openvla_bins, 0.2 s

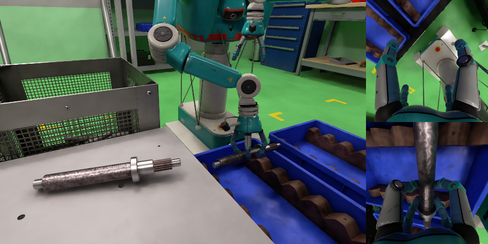R 209 98 670, 9 96 26, 33 -27 90, 38, tips 0 -26 122, 25 0 122, 0 25 122, -26 0 122. L 261 -259 826, -1 89 45, -90 19 -40, 126, tips 0 73 123, 73 0 123, 0 -73 123, -73 0 123. Camera 745, 1 -89 -45

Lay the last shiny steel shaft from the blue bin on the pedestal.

126 115 120 130 130 129 46 128 128 128 128 128 128 128 128 128 128 128 128 128 128 128 128 128 128 255 128 128 128 128 128 128 128 128 128 128 128 128
